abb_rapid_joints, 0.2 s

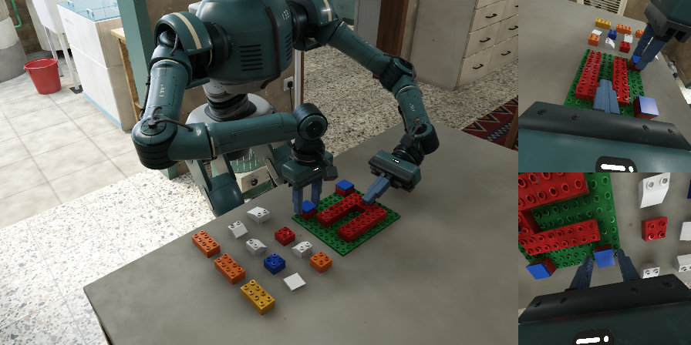R joints 71 41 -79 107 -105 92 65, 433 -158 38, 0 0 -100, -2 -100 0, 44. L joints 58 25 -74 73 -54 47 -77, 516 -43 40, -1 -92 -40, -100 1 -1, 0. Torso joints 342. Base. Camera 952 -687 626, -66 50 -56, 63 78 -4
T_ROB_R: MoveAbsJ [70.6,41.2,-79.0,106.7,-104.6,92.3,64.8], vmax, fine, tool0;
T_ROB_R: g_MoveTo 43.7;
T_ROB_L: MoveAbsJ [57.8,25.5,-73.5,73.1,-54.3,46.7,-77.1], vmax, fine, tool0;
T_ROB_L: g_MoveTo 0.0;
Set_torso [342.2];
Set_base [0.0,0.0,0.0];

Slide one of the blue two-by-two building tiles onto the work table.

T_ROB_R: g_MoveTo 38.3;
T_ROB_L: MoveAbsJ [57.6,25.1,-74.4,72.2,-55.1,46.6,-76.9], vmax, fine, tool0;
